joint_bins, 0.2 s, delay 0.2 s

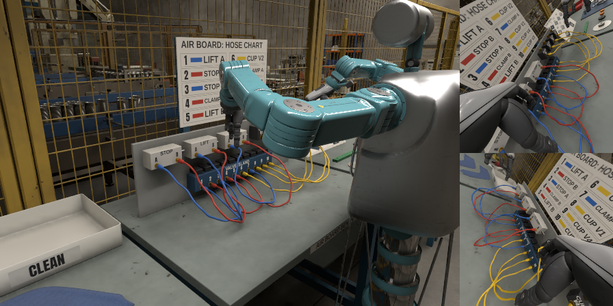R joints 107 41 -85 132 74 -74 60, 390 -68 283, 1 0 -100, 82 58 1, 54, tips 15 0 124, 15 94 126, 6 43 74. L joints 109 92 -86 119 103 -69 -7, 394 368 287, -1 0 -100, -82 58 1, 55, tips 15 1 125, 15 -94 126, 7 -44 75. Torso joints 359. Base. Camera -267 1034 541, 68 -67 -30, -70 -71 0

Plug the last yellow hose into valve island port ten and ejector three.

done
